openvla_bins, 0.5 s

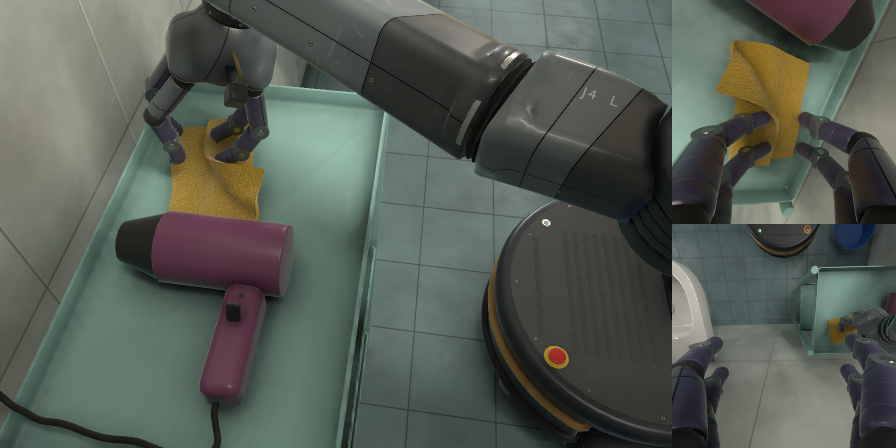R -84 -437 637, 1 59 81, -15 80 -58, 151, tips 22 -87 176, 22 87 176, -22 87 176, -22 -87 176. L -163 -100 708, -34 62 71, -91 -3 -41, 33, tips 22 26 176, 22 -26 176, -22 -26 176, -22 26 176. Camera 1356, -1 -59 -81

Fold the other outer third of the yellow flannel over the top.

128 128 128 128 128 128 255 128 128 128 128 128 128 128 128 128 128 128 128 128 134 123 128 131 133 56 128 128 128 128 128 128 128 128 128 128 128 128
